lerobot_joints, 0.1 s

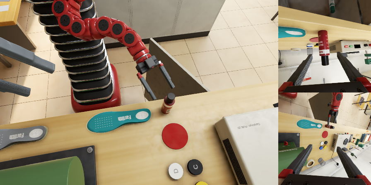R joints 27 33 -21 10 46 -37 40, 646 90 1310, 5 62 -78, -8 79 61, 80. L joints 37 -4 -29 34 -4 -20 -59, 562 405 1002, 84 37 -39, -40 91 0, 80. Torso joints 792. Camera 843 249 1579, -45 10 -89, 18 98 2
{"right_j1.pos": 26.5, "right_j2.pos": 33.3, "right_j3.pos": -21.5, "right_j4.pos": 9.8, "right_j5.pos": 45.7, "right_j6.pos": -37.1, "right_j7.pos": 40.3, "right_grip.pos": 100, "left_j1.pos": 37.3, "left_j2.pos": -3.8, "left_j3.pos": -28.5, "left_j4.pos": 33.6, "left_j5.pos": -3.6, "left_j6.pos": -20.4, "left_j7.pos": -59.0, "left_grip.pos": 100, "t1.pos": 792.4}

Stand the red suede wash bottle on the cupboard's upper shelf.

{"right_j1.pos": 26.5, "right_j2.pos": 33.3, "right_j3.pos": -21.5, "right_j4.pos": 9.7, "right_j5.pos": 45.7, "right_j6.pos": -37.1, "right_j7.pos": 40.2, "right_grip.pos": 100, "left_j1.pos": 46.3, "left_j2.pos": -2.0, "left_j3.pos": -26.8, "left_j4.pos": 29.3, "left_j5.pos": -1.9, "left_j6.pos": -18.2, "left_j7.pos": -58.1, "left_grip.pos": 100, "t1.pos": 792.4}
